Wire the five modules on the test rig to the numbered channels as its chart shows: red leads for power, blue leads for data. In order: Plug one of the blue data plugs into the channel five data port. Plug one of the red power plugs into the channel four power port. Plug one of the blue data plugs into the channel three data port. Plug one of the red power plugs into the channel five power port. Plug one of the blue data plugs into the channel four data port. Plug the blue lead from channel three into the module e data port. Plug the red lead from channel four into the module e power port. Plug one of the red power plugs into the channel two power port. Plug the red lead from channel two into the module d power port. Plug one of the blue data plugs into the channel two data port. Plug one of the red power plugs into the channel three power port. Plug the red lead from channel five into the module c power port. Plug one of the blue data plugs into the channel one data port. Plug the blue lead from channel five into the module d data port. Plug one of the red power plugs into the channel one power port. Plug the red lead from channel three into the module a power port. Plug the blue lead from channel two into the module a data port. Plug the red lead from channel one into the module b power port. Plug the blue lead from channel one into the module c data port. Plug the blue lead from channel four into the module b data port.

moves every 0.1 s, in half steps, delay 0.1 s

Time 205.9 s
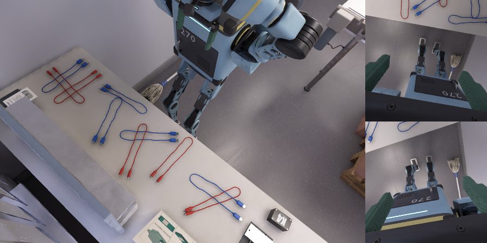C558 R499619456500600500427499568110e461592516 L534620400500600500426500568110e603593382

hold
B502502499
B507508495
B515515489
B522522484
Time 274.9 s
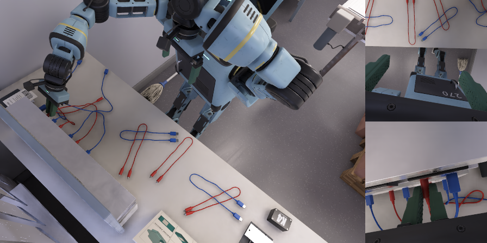C558 R406707371471589464422500563012e443648463 L522620366499600500437500577110e588593338

hold
R498500498498500502500 L496508496491496509500
R500500498498500502515 L493520491484490519490
L482552478484486519500
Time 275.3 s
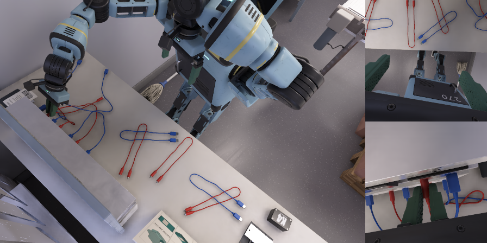C558 R406707370470588463422500563022e443648463 L521622365493600494434500575106e590593337

R502498502 L471584467486484515485
R507488509 L464604458491482511500
R512468517 L462610458491482509490
R519444528 L462612458491482507500
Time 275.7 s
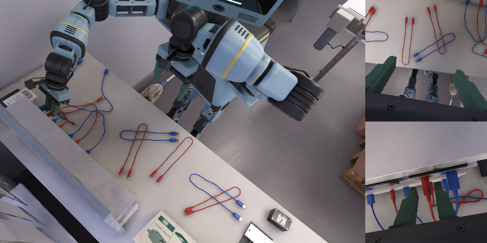C558 R407705371470588463422500563027e443647465 L515640358486598485426500567084e590598333

R529434535502498498500 L464612460491482507491e476528481
R546456545513488489500 L462612458491482507500e473526485
R563494555524478482500 L462610458489482507490
R572528562532472479500 L460614458489482507500
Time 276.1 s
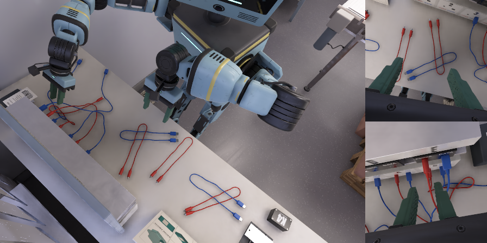C558 R417695382478592469418500557027e441640474 L506667348484596475416500555062e583606327

R574548562536470480500 L460612458489484507491
R569562555534472481500 L462612458489484507500e448538493
R556564546528476485500e498514498 L462612456489482507490e444540498
R531556527517484492500 L460612458489482507500e440548500
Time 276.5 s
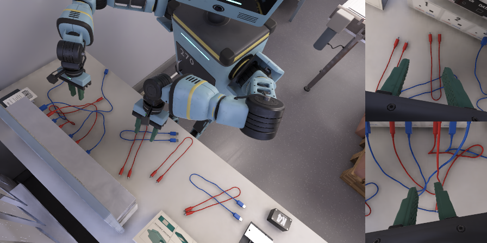C558 R431706393495599488408500539027e440642475 L498691339484592466410500544043e571615326

R511548509506492497500 L460612458489482505491e436558502
R502526500 L460610456487482505500e437560506
L462612458487482505493e439576504
L465604464489482505500e450592499
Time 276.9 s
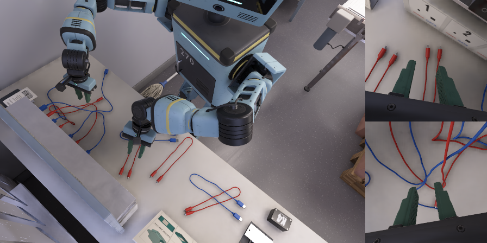C558 R432713395496599491407500536027e440644475 L489716330486589456405500531027e558629326

L473596471492484503500e462594498
L484578482494486501500
L493552493498490502500
L498526498500494502500
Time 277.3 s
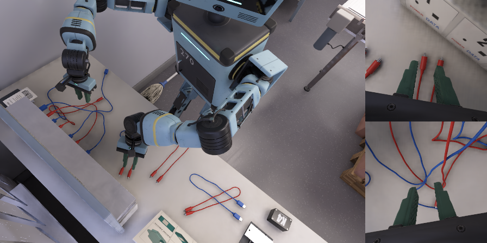C558 R432713395496599491407500536027e440644475 L485732326490587451402500521027e551644327

hold
hold
L499516494500500500497
L497530488500498500495
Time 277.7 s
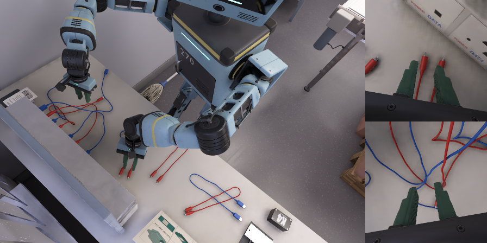C558 R432713395496599491407500536027e440644475 L485734325490587451402500520024e551646327

L499542488
L499540490e498536498
L500536496502500500500e502540496
R500500500 L500528498e504534496
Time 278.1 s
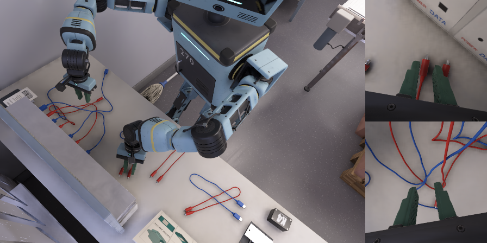C558 R432713395497600491407500536027e440645475 L485743323491587452402500519022e550653327

L500514500500500500500e502518498
hold
hold
L500500500500500500478
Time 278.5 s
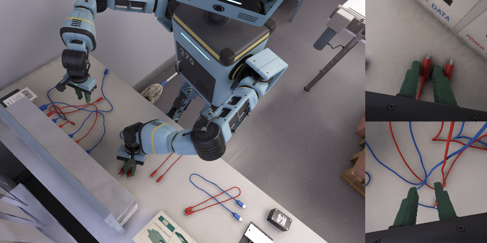C558 R432713395497599491407500536027e440645475 L485745323491587452402500519022e551656326

L500502500
hold
hold
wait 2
L500484500
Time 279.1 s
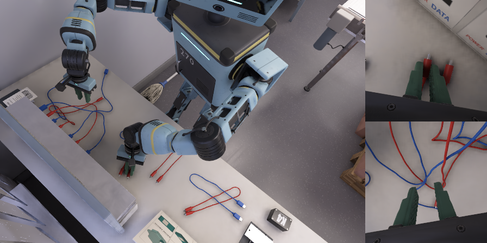C558 R432713395497599491407500536027e440645475 L485745323491587452402500519011e551656326

L498464502500502500500
L493444509500512500500
L488436521500526500500
L479444532498546500500
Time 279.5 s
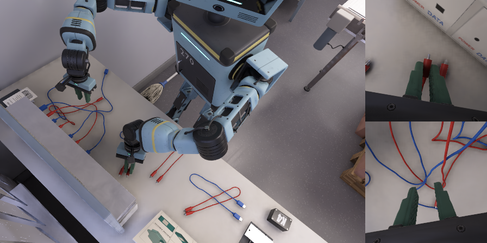C558 R432713395497599491407500536027e440645475 L485738324489587452403500523011e552651325

L470466537498558502500
L464502518500550502500
L461526492500534500500
L468534481500518500500
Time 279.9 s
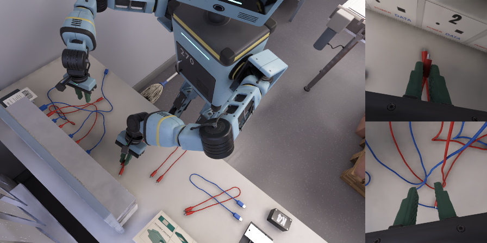C558 R432713395497599491407500536027e440645475 L478732329471587459419500558011e554648324

L478526480500508502500
L491514489
hold
L500500500500500500500
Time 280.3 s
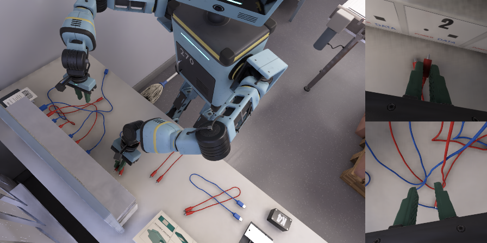C558 R432713395497599491407500536027e440645475 L474737326468586461422500563011e553650325

hold
L498500498
L495494485502500498500
L493490473
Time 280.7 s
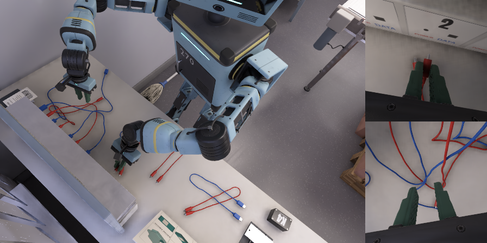C558 R432713395497599491407500536027e440645475 L473737326469587461422500563011e553650325

L491488467502500498500
L493490469
L496494480
L499498492
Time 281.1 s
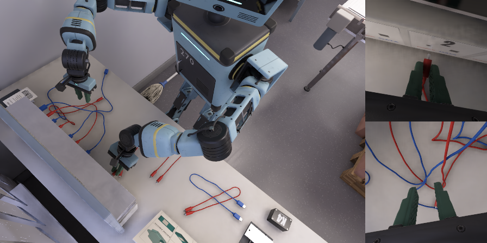C558 R432713395497599491407500536027e440645475 L472734319470588462422500563011e554650324

hold
hold
L498500500
L498500498
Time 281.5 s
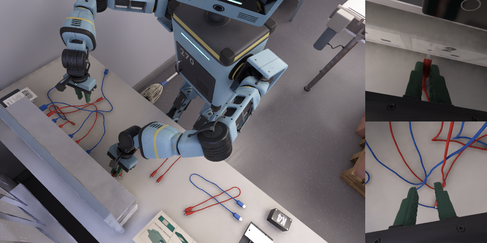C558 R432713395497599491407500536027e440645475 L472734319470588462422500563011e554650324

L496500496500498498500
L495500491
L493498491500500500500
L493500491
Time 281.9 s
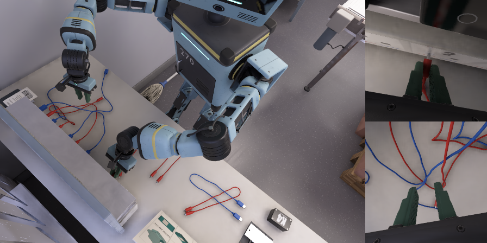C558 R432713395496599491407500536027e440645475 L471734318471588462422501562011e554650324

L491500489
L489500487
L487500485
L486500482
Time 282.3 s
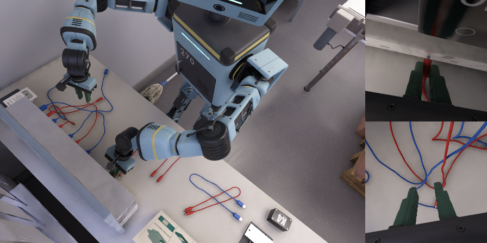C558 R433713395496599490407500536027e440645475 L470734317471588463422501562011e553651325

L484500480
L482500478
L484500480
L482500478
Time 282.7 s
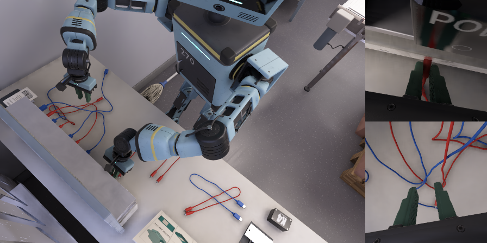C558 R433713395496599490407500536027e440645475 L469734316472589464422501562011e552652325

L498500498498500502500
hold
hold
L496500498
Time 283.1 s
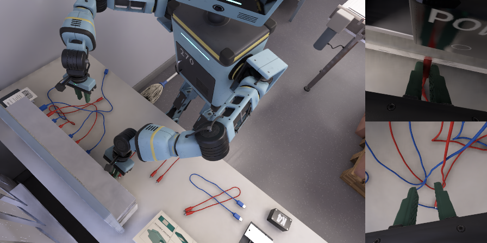C558 R432713395497599491407500536027e440645475 L469734316472589463422501562011e553651325

hold
L496500498500500502500
R496502502496500502500 L496500498498500504500
R493500505485500507500 L498498500
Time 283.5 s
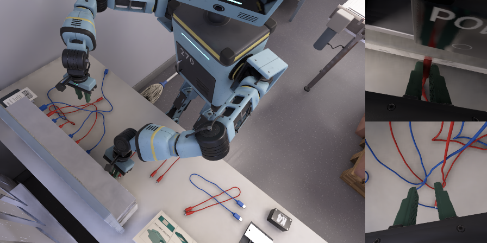C558 R432713395496599489407500536027e440645476 L469734316471588463422501562011e553651325

R482500522473500509500 L498498500498500502515
R461500546467500513500
R445500567465500513500 L503494506
R442500573467500513500 L513480515
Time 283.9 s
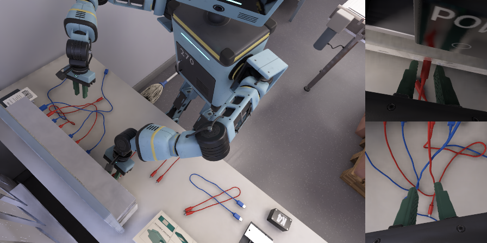C558 R425713403488594468407500536027e439647496 L469734316470588462422501562026e553651325

R449500563473500511500 L519464528500492500500
R463500547479500508500 L524456545500476502500
R477500528487500505500 L523462555498458504500
L515480556496442504500
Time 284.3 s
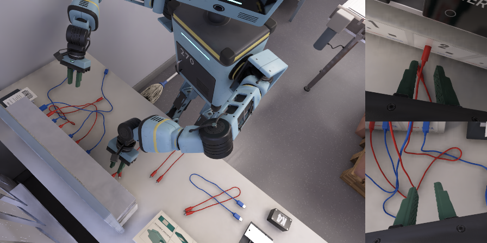C558 R417713414482586453407500536027e441651513 L474725325475587457413499548026e553645326

L507500553494432503500
L503518549494430501500
L502528536494444501500
L500536518498468500500
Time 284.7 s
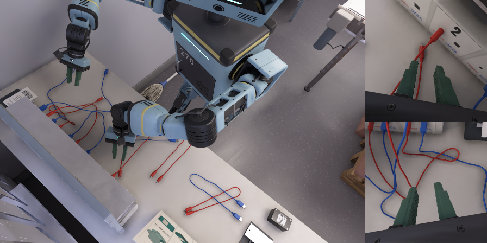C558 R417713414482586453407500536027e441652514 L475728335497584446400498503026e540649336

L500532504500486500500
L502518500
hold
L500500500
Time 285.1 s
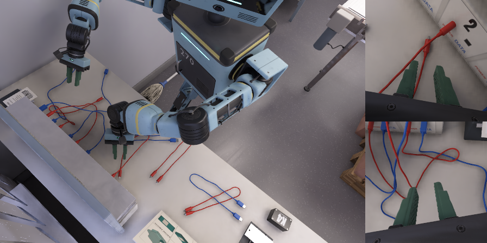C558 R417713414482586453407500536027e441651514 L475732336500584446400498497026e538653338

hold
L498508498498500500497
L498524496496500500500
L499540494496500500500
L499546494496500500500
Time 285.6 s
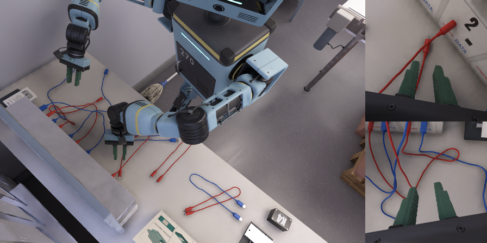C558 R417713414482586453407500536027e441651514 L475736335501583445400499497023e537656339

L499544494496500500500
L499536494
L499522490
L501510486
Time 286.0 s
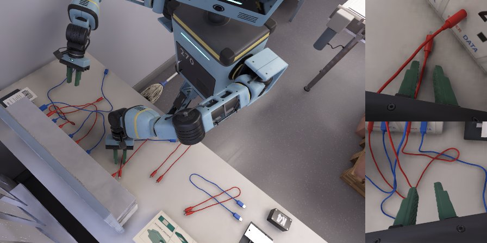C558 R417713414482586453407500536027e441651514 L474744333501582443400499497023e536661341

L502504480
L500502478
L500500478
L500500480
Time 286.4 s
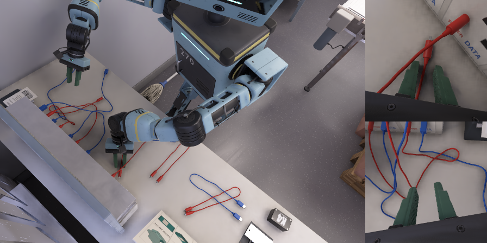C558 R417713414482586453407500536027e441651514 L475745329501582443400499497023e537661339

L500500480
L500502480
L500502480
L502500480
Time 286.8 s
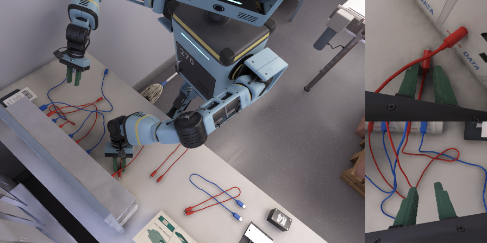C558 R417713414482586453407500536027e441651514 L475745325501582443400499497023e538662338

L502500480500500500476
hold
hold
hold
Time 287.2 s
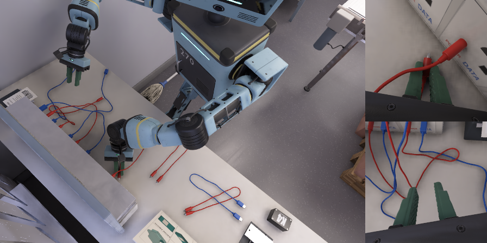C558 R417713414482586453407500536027e441651514 L475745322501582443400499497011e539662337

hold
hold
L498492520
L498480542e489480513
L496468564e482472518
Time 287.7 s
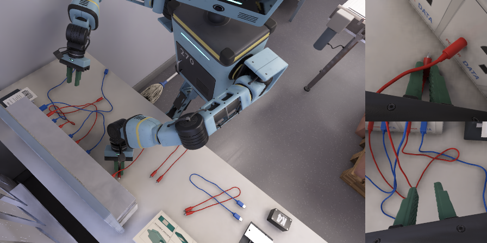C558 R417713414482586453407500536027e441651514 L475744325501582443400499497011e538660339

R500500502 L490460577500504500500
L472448580500514502500
L451432571499524506500
L435426564501532506500
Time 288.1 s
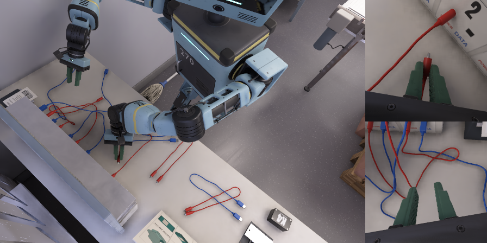C558 R417713414482586453407500536027e441651514 L470734341495582443400497504011e534652343

L424424557503538508500
L416420554503540510500
L416422554503540508500
L418420552503542508500
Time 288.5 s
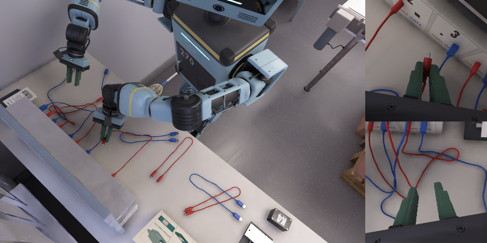C558 R417713414482586453407500536027e441652514 L454717353475582449405491531011e531645349

L419424548505540509500
L419448526503536508500
L422476500503532506500
L441502482502522504500
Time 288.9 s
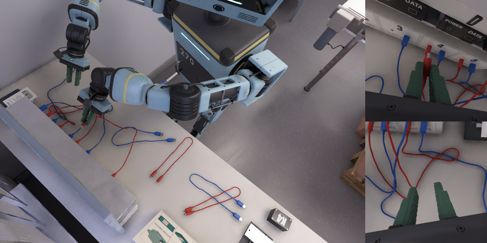C558 R417713414482586453407500536027e441652514 L436704361458582460419486556011e528643354

L465516472500510502500
L486516482500504502500
L497506494
hold
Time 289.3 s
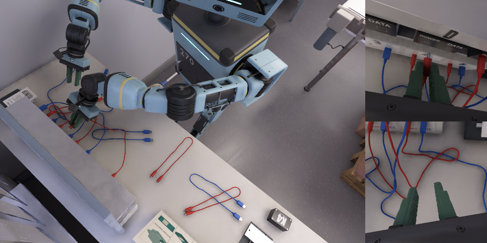C558 R417713414482586453407500536027e441652514 L429706357454581464423484562011e527647355

hold
hold
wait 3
L500500498
L501498494
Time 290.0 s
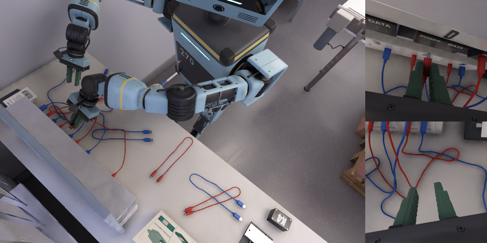C558 R417713414482586453407500536027e441652514 L430706357454581464423484562011e527647355

L499498490502500498500
L499498490
L499498490
L499498490
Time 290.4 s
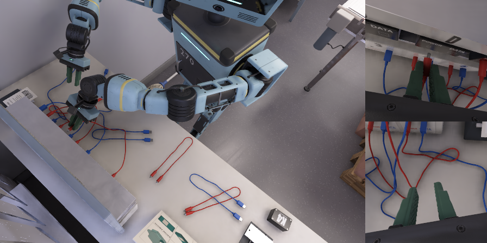C558 R417713414482586453407500536027e441652514 L430706355455582465423484562011e528647354

L497498490
L493500491
L493500491
L493500491
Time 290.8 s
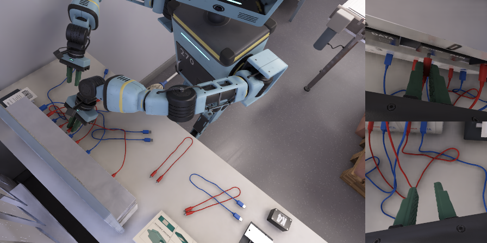C558 R417713414482586453407500536027e441652514 L429706353455582465423484562011e527648355

L493498489
L491498487
L487498485
L486498482
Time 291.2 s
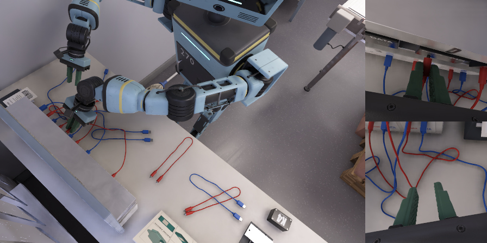C558 R417713414482586453407500536027e441652514 L428706352456583466423484562011e527649356

L484498480
L482498478
L482500478
L498502498500500500500
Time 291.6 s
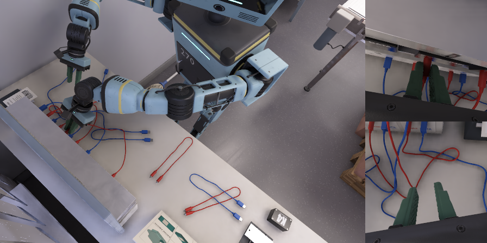C558 R417712414482586453407500536027e441651514 L427706351456583466423485562011e526650357

L498500498498500502500
hold
hold
hold
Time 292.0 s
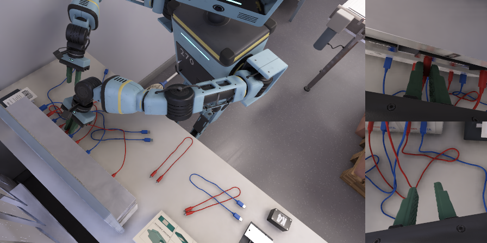C558 R417713414482586453407500536027e441652514 L427706351456583466423485562011e526649356

L496500498
hold
L498498498500500502500
L500498498498500504516
L500498500498500502500
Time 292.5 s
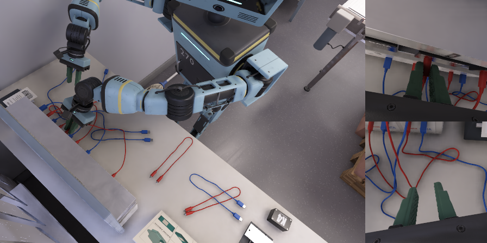C558 R417713414482586453407500536027e441652514 L427706351455582465423484562013e526649356

hold
hold
hold
L508492505
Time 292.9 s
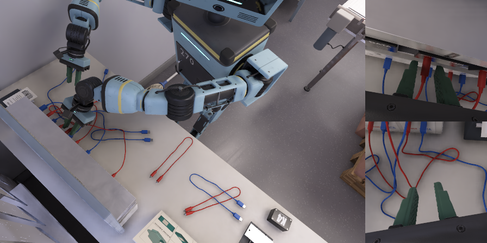C558 R417713414482586453407500536027e441651514 L427705351455582465423484562027e526649356

L517478514
L538468524500490500500
L561470530500472498500
L576488526500452496500
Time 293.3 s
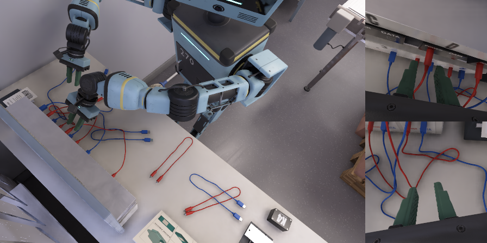C558 R417713414482586453407500536027e441651514 L435700355459582461418484554027e529642352

L583516518501432494500
L585534513501422492500
L583538510503420492500
L584538508503418494500
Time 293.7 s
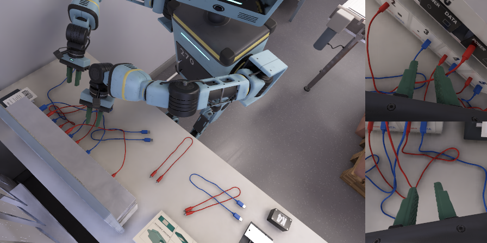C558 R417713414482586453407500536027e441652514 L452705359487584447401488505027e528641356

L585540511503418494500
L585540511505418494500
L583540510505420494500
L584540508507420495500
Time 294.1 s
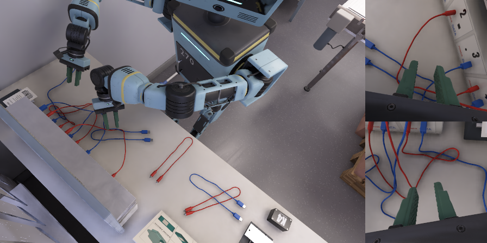C558 R417713414482586453407500536027e441652514 L470713361520585452415491448027e527648356

L584538508507420495500e513518471
L584538508506420497500e520508462
L581538510506420499500e531514449
L577544510508422499500e540526440
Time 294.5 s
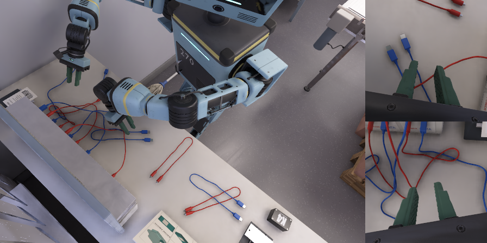C558 R417713414482586453407500536027e441652514 L488722363544587476459496409027e531651347

L569548509508426499500
L548552507506442499500
L520546502502464500500
L504532502500482500500
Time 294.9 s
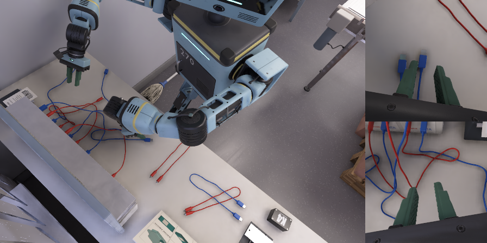C558 R417713414482586453407500536027e441651514 L498732364549587499499499400027e538658338

hold
hold
hold
L508516499
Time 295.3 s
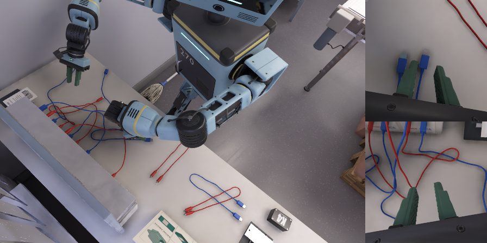C558 R417713414482586453407500536027e441651514 L498734364549587501503499400027e538659338

L514530501502502498497
L516540502
L512542501
L508538501
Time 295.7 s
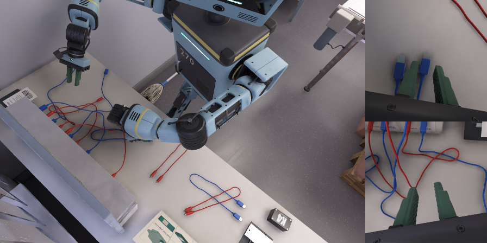C558 R417713414482586453407500536027e441651514 L501742365550587501502500400024e539664337

L502528500
L500516500
hold
hold
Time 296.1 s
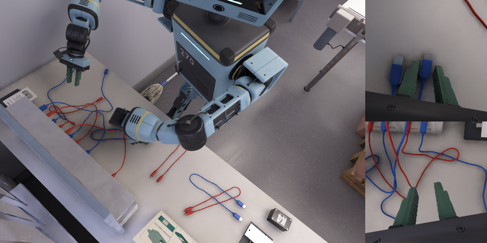C558 R417713414482586453407500536027e441651514 L502746365550587501502500400024e539666338

L500500500500500500476
hold
hold
hold
hold
